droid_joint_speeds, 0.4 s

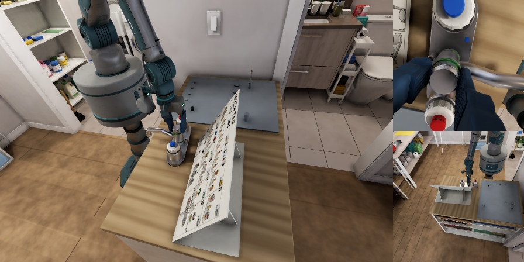R joints 33 38 118 0 24 -120, 424 -257 96, -1 0 -100, -100 4 1, 35. Torso joints 305. Base. Camera 694 -761 615, -23 68 -70, 97 24 -8

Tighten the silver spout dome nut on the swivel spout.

[-0.02, -0.01, 0.01, 0.01, -0.01, 0.71, 0.72, 0.000, 0.000, 0.000, 0.000]
